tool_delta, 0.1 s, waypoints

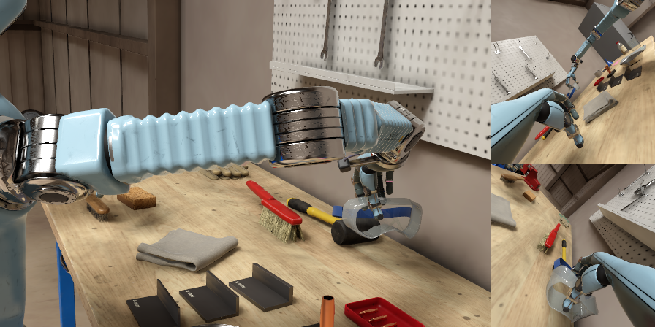R 253 358 1129, 21 98 2, -9 0 100, 46, tips 16 60 128, 25 124 128, 6 121 128, -11 118 122, -27 121 106. L -298 396 1342, 33 94 -11, -89 34 30, 40, tips 16 -61 127, 25 -118 127, 6 -117 127, -12 -118 123, -27 -120 106. Camera 498, 1 24 97, 100 -2 0

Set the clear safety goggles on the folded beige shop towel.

R538502486500500501485t500505500i499495500m500497499r500499500l500500500 L500500500500500500499t500500500i500500500m500499500r500500500l500500500
